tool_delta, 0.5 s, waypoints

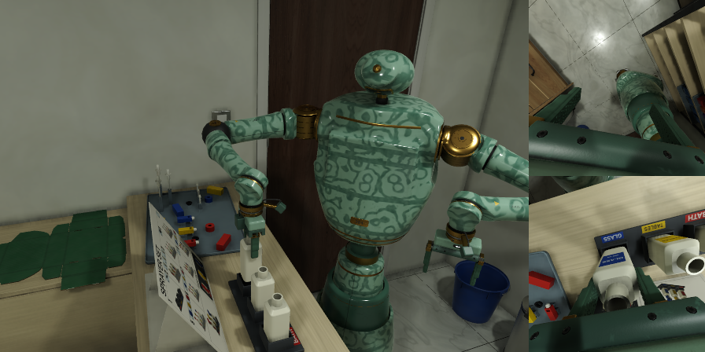R -29 684 962, 0 100 0, 32 0 -95, 55. L 523 703 876, 0 100 0, -90 0 44, 110. Base. Camera 1694, 1 42 91, 100 -1 0

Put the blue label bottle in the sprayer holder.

R499501515500500499490 L500500500 B500500500
